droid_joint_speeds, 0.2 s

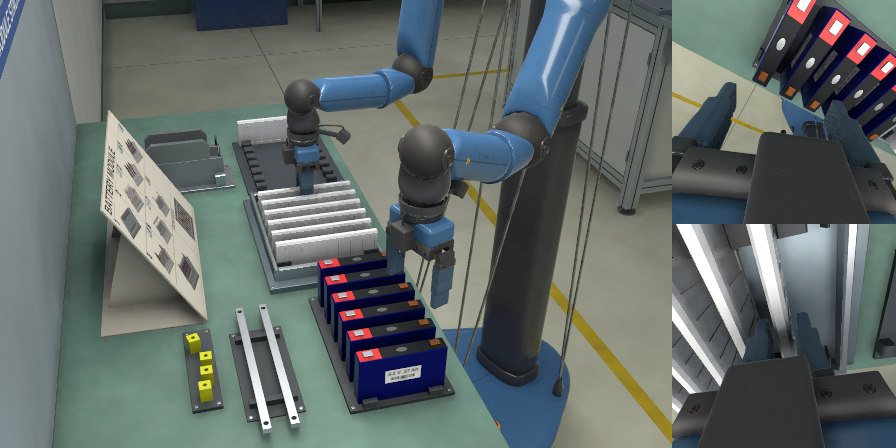R joints -5 0 101 0 -101 25, 431 -186 59, 0 0 -100, -35 -94 0, 28. L joints 16 29 85 0 -115 -16, 574 359 198, 0 0 -100, 0 -100 0, 94. Torso joints 832. Base. Camera 1218 1067 895, -48 -70 -53, -82 57 0

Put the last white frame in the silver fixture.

[0.01, 0.04, 0.35, 0.00, -0.40, -0.01, 0.70, 0.00, 0.00, 0.00, 0.00, 0.00, 0.00, 0.00, 0.000, 0.000, 0.000, 0.00]
